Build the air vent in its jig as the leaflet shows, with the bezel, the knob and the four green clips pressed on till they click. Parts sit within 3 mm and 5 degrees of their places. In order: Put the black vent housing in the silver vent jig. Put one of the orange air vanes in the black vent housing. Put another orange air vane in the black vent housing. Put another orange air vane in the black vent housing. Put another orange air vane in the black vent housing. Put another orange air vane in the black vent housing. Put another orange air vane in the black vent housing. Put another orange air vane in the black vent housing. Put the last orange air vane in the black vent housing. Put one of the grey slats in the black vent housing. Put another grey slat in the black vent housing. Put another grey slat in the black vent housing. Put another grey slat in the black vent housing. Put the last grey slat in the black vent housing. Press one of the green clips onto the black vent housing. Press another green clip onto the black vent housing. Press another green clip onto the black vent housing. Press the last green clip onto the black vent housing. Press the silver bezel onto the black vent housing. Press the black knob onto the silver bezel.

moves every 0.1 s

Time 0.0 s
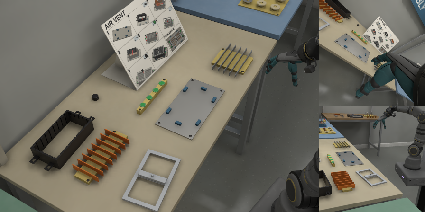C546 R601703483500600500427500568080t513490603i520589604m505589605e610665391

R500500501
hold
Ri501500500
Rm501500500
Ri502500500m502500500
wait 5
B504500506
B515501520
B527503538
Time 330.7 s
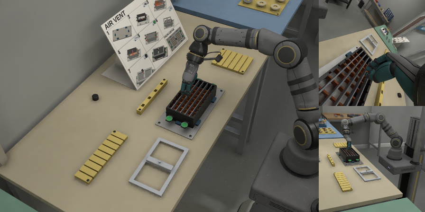C546 R526742506491600500450496413012t513529604i521553606m505554606e605683489

R481499447500499498500m500515500
R479499440500499498500
R477499435500499498500i499503500
R477499434500499498500
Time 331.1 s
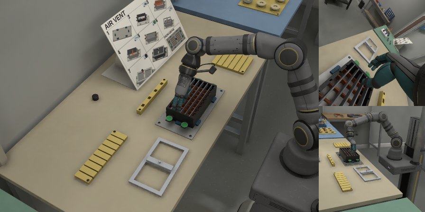C546 R520742490493600500451497413035t513515604i520563605m505564606e603680483

R477499433500499498500
R477499434500499498500
R477499434500499498500
R477499434500499498500
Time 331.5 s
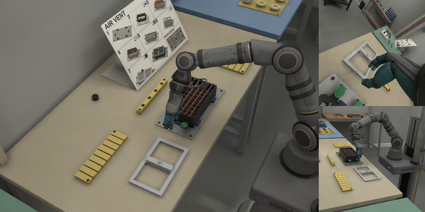C546 R511742467497600500452499412036t513515604i520564605m505564606e599678477

R476499433500499498500
R476500434499499498500
R478507439499499498500
R482516447499499498500
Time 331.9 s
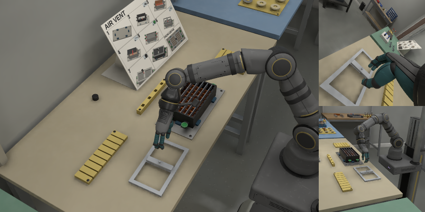C546 R504743446499600500453500412036t513515604i520564605m505564606e592680472

R488525464
R493530480
R497528492
R499522498
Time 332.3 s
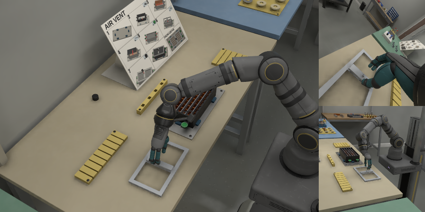C546 R501751439500600500453500412036t513515604i520564605m505564606e586683471

R500514500
hold
hold
hold
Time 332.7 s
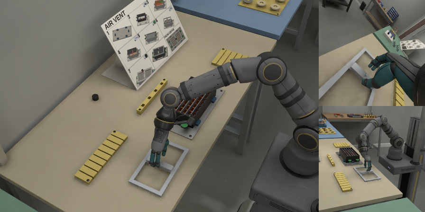C546 R501754439500600500453500412036t513515604i520564605m505564606e585684472

hold
R500507501
R500515501
R500519502
R500518502501500500500
